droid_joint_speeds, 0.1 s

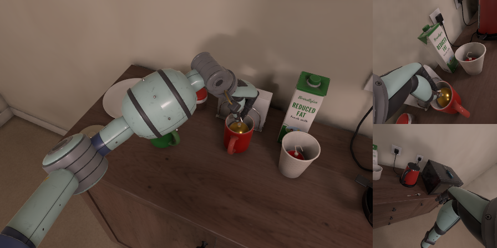R joints 120 20 -80 109 -94 100 -92, 454 6 1259, 0 0 -100, 100 0 0, 96, tips 15 -12 123, 21 106 124, 4 106 125, -13 107 122. L joints 38 59 -12 73 52 -72 8, 591 608 981, -1 0 -100, -96 -28 1, 0, tips 15 -40 124, 17 -50 125, 6 -44 67, -10 -41 59. Torso joints 430. Camera 302 171 1561, 19 61 -77, 95 -33 -2

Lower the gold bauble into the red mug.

[0.00, 0.00, 0.00, 0.00, 0.00, 0.00, 0.00, 0.00, 0.000, 0.000, 0.000, 0.000, 0.000, 0.000, 0.000, 0.000, 0.000, 0.000, 0.000, 0.000, -0.08, -0.04, 0.00, -0.04, -0.02, 0.11, -0.01, 1.00, 0.011, -0.003, -0.005, 0.001, 0.010, -0.009, 0.000, 0.000, 0.000, 0.000, 0.000, 0.000, 0.000]
